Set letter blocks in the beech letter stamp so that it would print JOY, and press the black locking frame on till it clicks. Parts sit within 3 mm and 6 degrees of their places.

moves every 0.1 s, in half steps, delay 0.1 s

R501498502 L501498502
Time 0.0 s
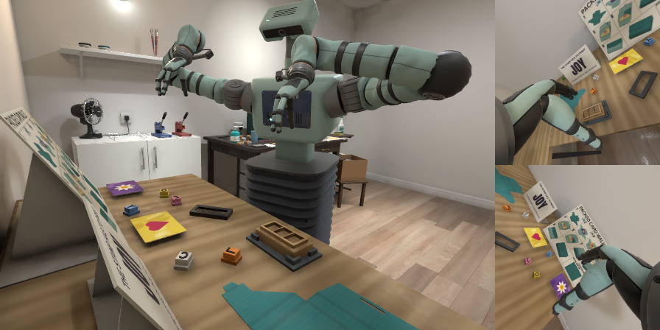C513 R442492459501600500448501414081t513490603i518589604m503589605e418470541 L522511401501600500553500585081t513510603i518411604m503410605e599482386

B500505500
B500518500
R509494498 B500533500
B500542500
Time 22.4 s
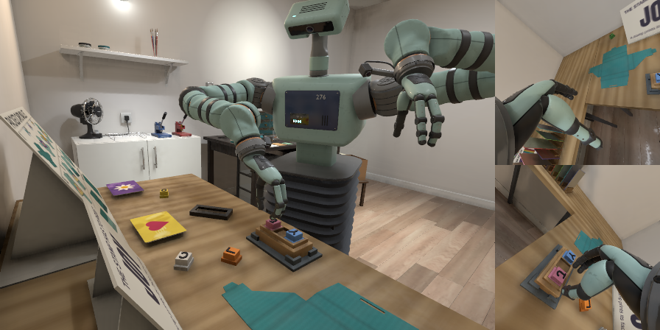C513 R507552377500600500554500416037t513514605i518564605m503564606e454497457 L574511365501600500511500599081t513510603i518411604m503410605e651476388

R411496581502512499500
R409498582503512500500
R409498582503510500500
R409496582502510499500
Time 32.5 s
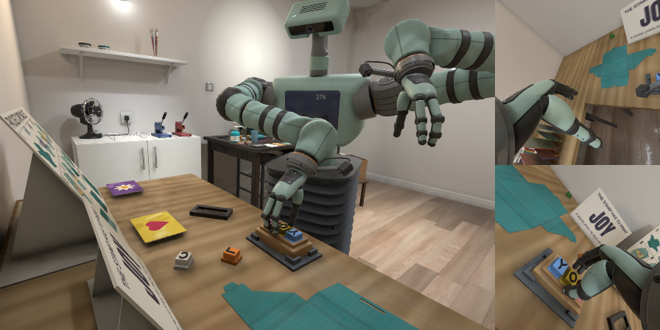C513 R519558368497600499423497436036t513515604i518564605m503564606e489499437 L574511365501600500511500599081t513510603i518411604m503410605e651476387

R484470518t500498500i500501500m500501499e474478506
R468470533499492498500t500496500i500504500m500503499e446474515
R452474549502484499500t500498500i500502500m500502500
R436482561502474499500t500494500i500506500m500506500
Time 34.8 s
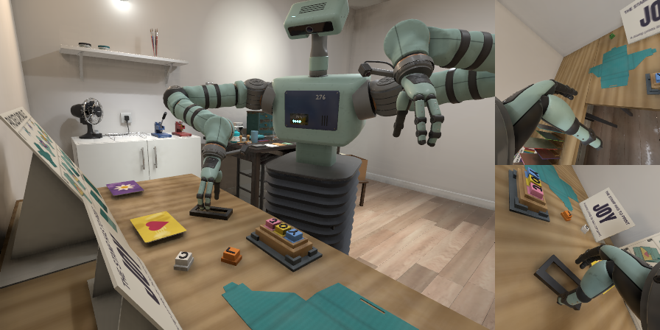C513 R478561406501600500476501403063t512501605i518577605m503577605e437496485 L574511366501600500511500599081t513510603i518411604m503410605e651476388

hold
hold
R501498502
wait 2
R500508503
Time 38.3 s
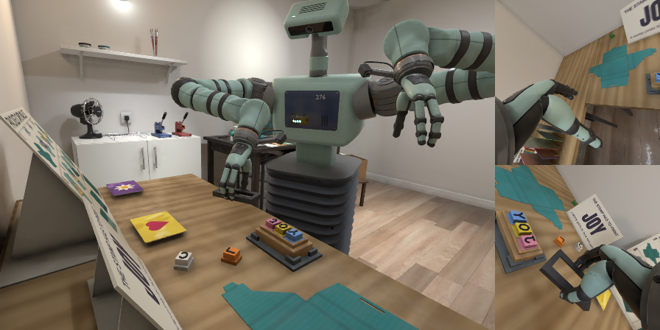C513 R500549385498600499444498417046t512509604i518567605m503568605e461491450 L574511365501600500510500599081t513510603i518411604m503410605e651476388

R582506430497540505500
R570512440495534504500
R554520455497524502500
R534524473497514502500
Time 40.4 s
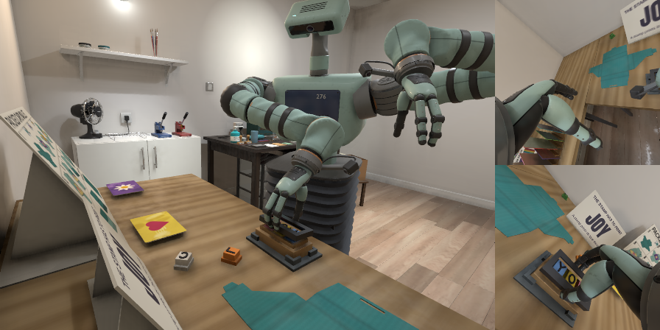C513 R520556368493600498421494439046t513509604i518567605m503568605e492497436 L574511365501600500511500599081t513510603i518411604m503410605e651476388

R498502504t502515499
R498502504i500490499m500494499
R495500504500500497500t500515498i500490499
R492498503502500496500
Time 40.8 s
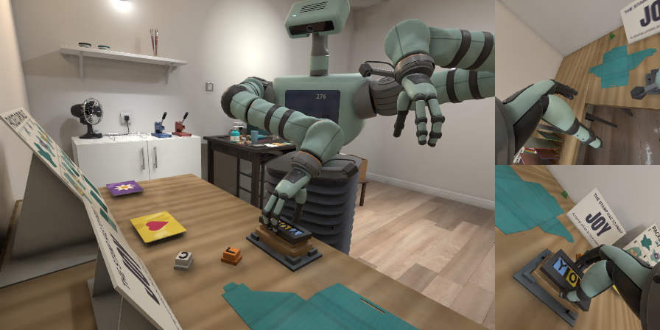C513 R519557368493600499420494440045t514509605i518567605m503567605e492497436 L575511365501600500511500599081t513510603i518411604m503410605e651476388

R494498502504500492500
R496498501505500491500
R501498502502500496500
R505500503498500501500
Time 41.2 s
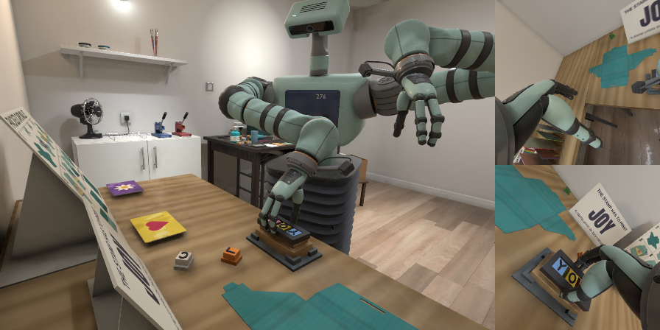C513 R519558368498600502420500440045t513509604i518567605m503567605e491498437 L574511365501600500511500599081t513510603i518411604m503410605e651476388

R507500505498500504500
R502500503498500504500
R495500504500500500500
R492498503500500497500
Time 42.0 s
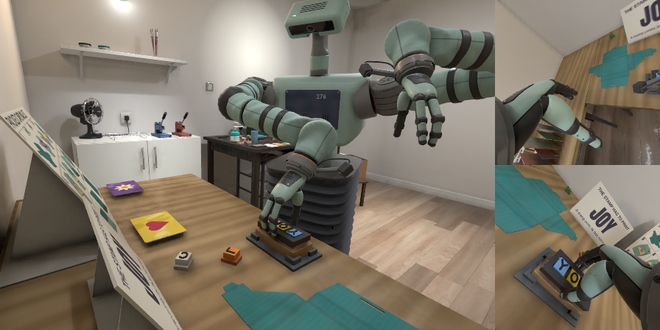C513 R519559367500600501420501439045t513509604i518567605m503567605e490499437 L574511365501600500511500599081t513510603i518411604m503410605e651476388

hold
R498498507
hold
R501498504
R503500500
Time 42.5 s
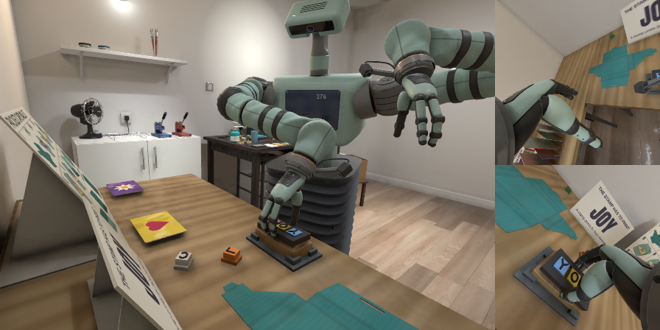C513 R519559368500600501420501439045t513509604i518567605m503567605e490499437 L575511365501600500510500599081t513510603i518411604m503410605e651476388

R501502502
R499502506
R498502504
R498504504
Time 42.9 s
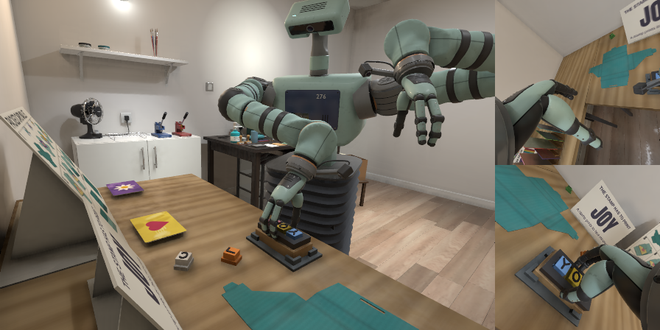C513 R519560368500600501420501439045t513509604i518567605m503567605e490499437 L574511365501600500511500599081t513510603i518411604m503410605e651476388

R498506504
R498506504
hold
hold
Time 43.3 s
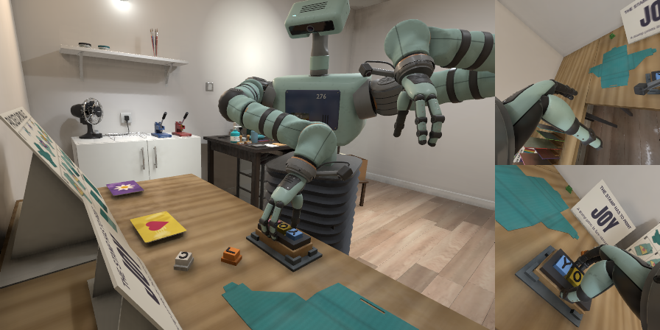C513 R519561368500600501421500439045t513509604i518567605m503567605e490500437 L575511366501600500511500599081t513510603i518411604m503410605e651476387

R498498504
R498492504
R498488504t499515498
R499486506
hold
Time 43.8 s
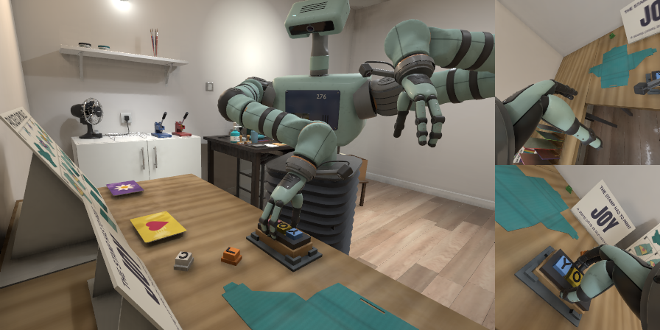C513 R519560368500600501420501439045t513509604i518567605m503567605e490499437 L574511365501600500511500599081t513510603i518411604m503410605e651476388

hold
hold
R500496503
hold
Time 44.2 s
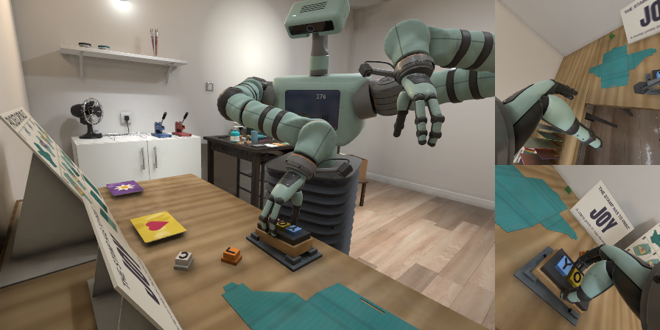C513 R519559368500600501420501440045t512509604i518567605m503567605e490499437 L574511365501600500511500599081t513510603i518411604m503410605e651476388

hold
R500498503
R500502503t500511499i500493499m501496499
R500502503t500504500i500498500m500498500
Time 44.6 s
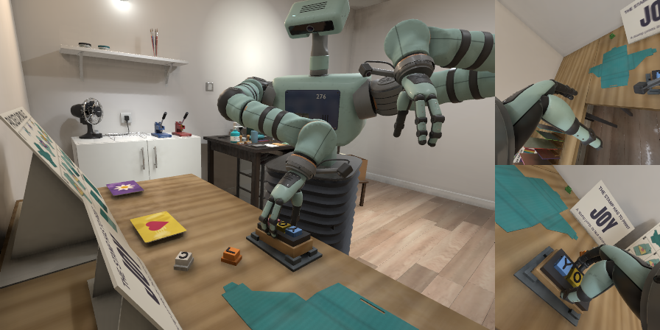C513 R519560368500600501420501440045t512509604i518567605m503567605e490499437 L574511365501600500511500599081t513510603i518411604m503410605e651476388

R500502503t500499500i500501500m500501500
Rt500499500i500501500
R498496504t500498500i500502500m500502500
R498494504t500498500i500502500m500503500
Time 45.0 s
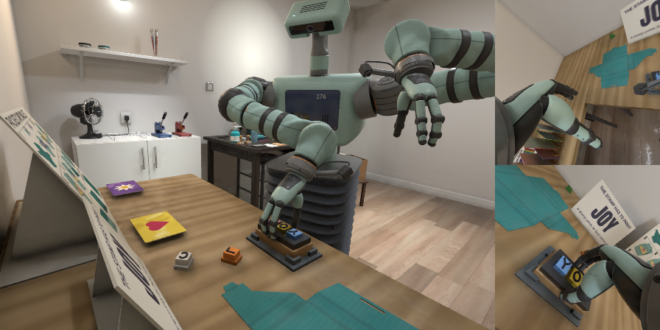C513 R519560368500600501420501439049t513507604i518569605m503569605e490500437 L574511365501600500511500599081t513510603i518411604m503410605e651476388

Rt500495500i500506500m500506500
R500492503t500492500i500510500m500510500
R500486503
R501470504t500496500
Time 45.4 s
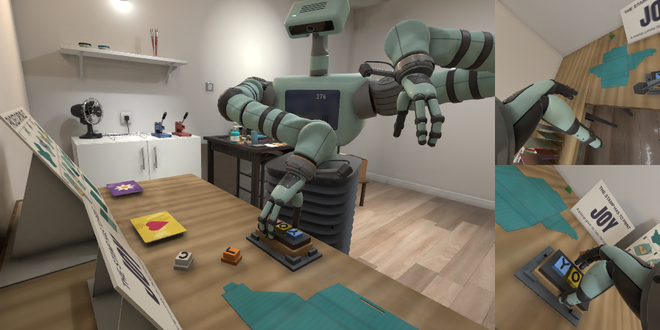C513 R519559368500600501420501439065t512500604i518578605m503578605e490499437 L574511365501600500511500599081t513510603i518411604m503410605e651476388

R499454506
R500436510499500498500
R498422517
R496420534e471444505
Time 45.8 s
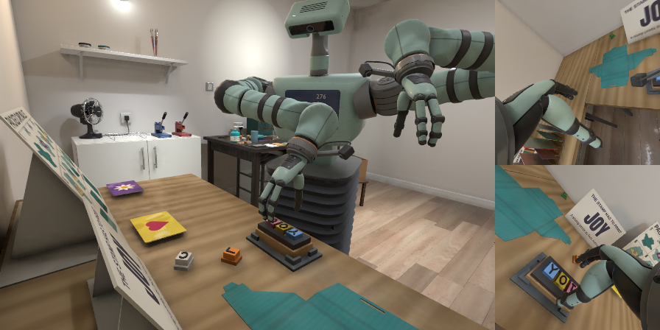C513 R519546369501600500421501439068t512499604i518579605m503580605e486491437 L574511365501600500511500599081t513510603i518411604m503410605e651476388

R497426548500500500500
R497440551
R496456547
R496476531
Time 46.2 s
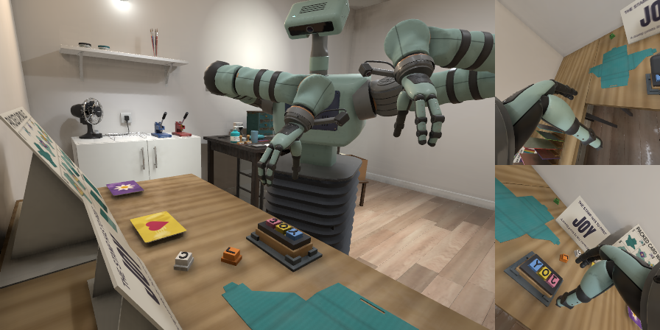C513 R518533379501600499421500439068t512499604i518579605m503580605e479480440 L574511365501600500511500599081t513510603i518411604m503410605e651476388

hold
hold
hold
hold
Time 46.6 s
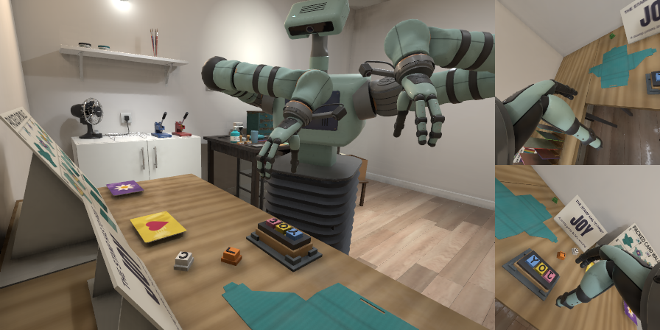C513 R518533380501600500421501439068t512499604i518579605m503580605e478479440 L574511365501600500511500599081t513510603i518411604m503410605e651476388

hold
hold
hold
hold
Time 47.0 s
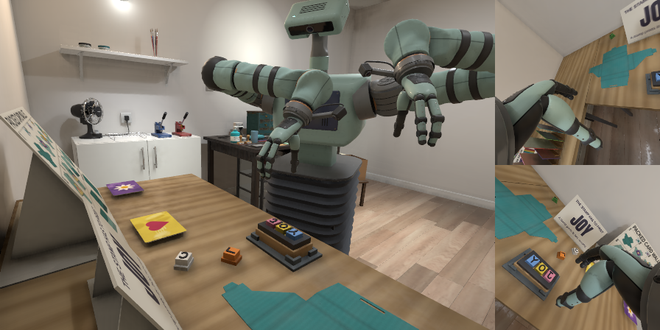C513 R518533380501600500421501439068t512499604i518579605m503580605e478479440 L574511365501600500511500599081t513510603i518411604m503410605e651476388

hold
hold
hold
hold
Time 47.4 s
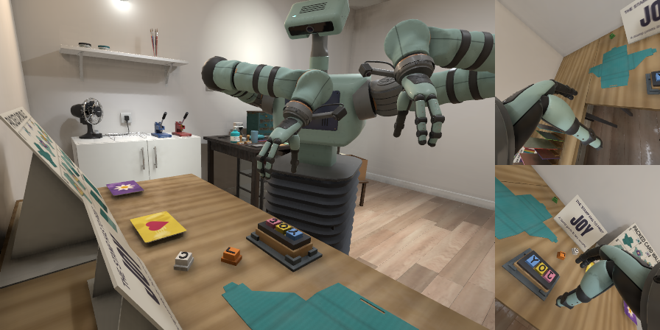C513 R518533380501600500421501439068t512499604i518579605m503580605e479479440 L574511365501600500511500599081t513510603i518411604m503410605e651476388

done
